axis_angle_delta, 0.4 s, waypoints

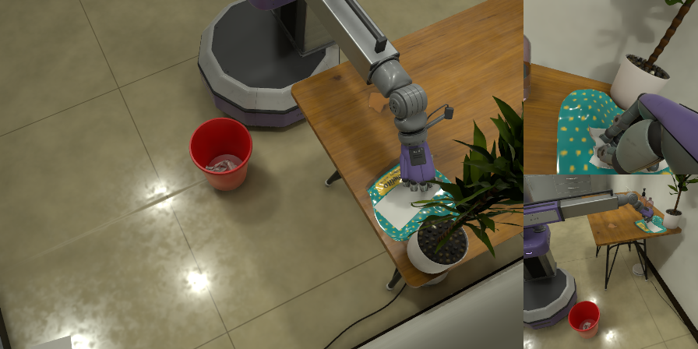R 38 946 776, -21 20 -96, 42 90 9, 0, tips 16 39 124, 24 51 120, 7 51 124, -9 32 78, -19 32 71. Camera 586 1191 1907, -16 -36 -92, -90 44 -2

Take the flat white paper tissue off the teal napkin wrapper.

position: 0.0 0.0 2.5; thumb: 0.5 3.6 -2.1; index: -0.5 -1.5 -0.7; middle: -0.3 -2.0 -1.2; ring: 0.0 -0.2 -0.6; little: 0.3 -0.1 -0.7
